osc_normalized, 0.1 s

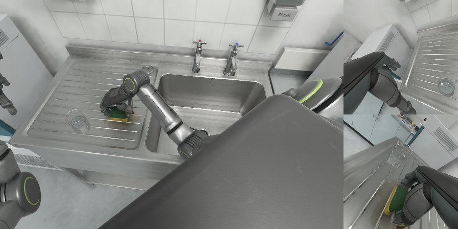R 647 -141 307, 5 0 -100, 68 73 4, 70, tips 19 9 148, 25 97 149, 4 97 149, -15 92 145, -33 92 130. L 705 132 579, 0 0 -100, -100 0 0, 114, tips 18 13 147, 25 -124 148, 5 -124 149, -15 -125 145, -33 -123 122. Camera 114 -44 1001, 45 -35 -82, -61 -79 0

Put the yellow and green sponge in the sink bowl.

[-0.063, -0.070, 0.001, 0.000, 0.000, 0.000, 0.04, 0.000, 0.000, 0.000, 0.000, 0.000, 0.000, 0.000, 0.000, 0.000, 0.000, 0.000, 0.000, 0.000, 0.000, 0.000, 0.000, 0.000, 0.000, 0.000, 0.000, 0.000, -1.00, 0.000, 0.000, 0.000, 0.000, 0.000, 0.000, 0.000, 0.000, 0.000, 0.000, 0.000, 0.000, 0.000, 0.000, 0.000]
